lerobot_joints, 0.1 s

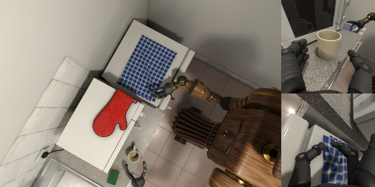R joints 1 -4 89 48 -68 -43, 537 -43 38, 38 73 -57, 67 21 71, 16, tips 0 -18 145, 23 102 129, 0 16 146, -23 102 129. L joints -18 55 72 151 -64 -26, 456 464 134, 63 -75 -20, -77 -64 0, 108, tips 0 63 145, 23 -62 147, 0 -62 147, -23 -61 147. Torso joints 898. Camera 616 99 1385, 4 -8 -100, -88 -48 0
{"right_j1.pos": 1.1, "right_j2.pos": -3.5, "right_j3.pos": 88.9, "right_j4.pos": 48.2, "right_j5.pos": -67.7, "right_j6.pos": -43.3, "right_grip.pos": 12, "right_thumb_x.pos": 0.0, "right_thumb_y.pos": -17.5, "right_thumb_z.pos": 144.8, "right_index_x.pos": 23.0, "right_index_y.pos": 102.1, "right_index_z.pos": 129.4, "right_middle_x.pos": 0.0, "right_middle_y.pos": 15.9, "right_middle_z.pos": 146.5, "right_ring_x.pos": -23.0, "right_ring_y.pos": 102.3, "right_ring_z.pos": 129.0, "left_j1.pos": -18.5, "left_j2.pos": 54.9, "left_j3.pos": 72.2, "left_j4.pos": 151.5, "left_j5.pos": -64.0, "left_j6.pos": -25.6, "left_grip.pos": 85, "left_thumb_x.pos": 0.0, "left_thumb_y.pos": 63.4, "left_thumb_z.pos": 145.3, "left_index_x.pos": 23.0, "left_index_y.pos": -62.1, "left_index_z.pos": 146.8, "left_middle_x.pos": 0.0, "left_middle_y.pos": -61.9, "left_middle_z.pos": 146.8, "left_ring_x.pos": -23.0, "left_ring_y.pos": -61.4, "left_ring_z.pos": 146.9, "t1.pos": 898.0}

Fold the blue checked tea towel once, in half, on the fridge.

{"right_j1.pos": 0.0, "right_j2.pos": -3.2, "right_j3.pos": 93.6, "right_j4.pos": 46.3, "right_j5.pos": -69.7, "right_j6.pos": -38.7, "right_grip.pos": 12, "right_thumb_x.pos": 0.0, "right_thumb_y.pos": -18.1, "right_thumb_z.pos": 144.7, "right_index_x.pos": 23.0, "right_index_y.pos": 102.4, "right_index_z.pos": 129.2, "right_middle_x.pos": 0.0, "right_middle_y.pos": 15.8, "right_middle_z.pos": 146.5, "right_ring_x.pos": -23.0, "right_ring_y.pos": 102.8, "right_ring_z.pos": 128.8, "left_j1.pos": -18.4, "left_j2.pos": 54.9, "left_j3.pos": 72.2, "left_j4.pos": 151.5, "left_j5.pos": -64.0, "left_j6.pos": -25.6, "left_grip.pos": 86, "left_thumb_x.pos": 0.0, "left_thumb_y.pos": 63.8, "left_thumb_z.pos": 145.2, "left_index_x.pos": 23.0, "left_index_y.pos": -62.4, "left_index_z.pos": 146.7, "left_middle_x.pos": 0.0, "left_middle_y.pos": -62.0, "left_middle_z.pos": 146.9, "left_ring_x.pos": -23.0, "left_ring_y.pos": -61.7, "left_ring_z.pos": 146.8, "t1.pos": 898.0}
